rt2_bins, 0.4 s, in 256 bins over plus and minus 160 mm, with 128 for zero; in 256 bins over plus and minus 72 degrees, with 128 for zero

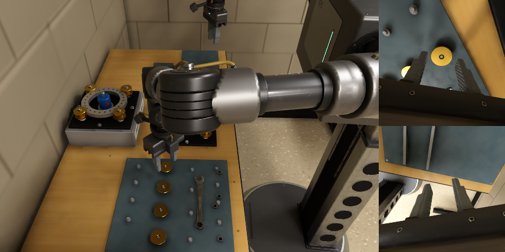R 409 -384 159, 0 1 -100, 50 -87 -1, 36. L 524 177 38, 1 0 -100, -66 -75 -1, 50. Base. Camera 399 752 727, 7 -73 -68, -100 -10 0

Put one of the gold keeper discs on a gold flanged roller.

0 128 128 128 128 128 128 173 128 128 126 128 128 128 139 128 128 128
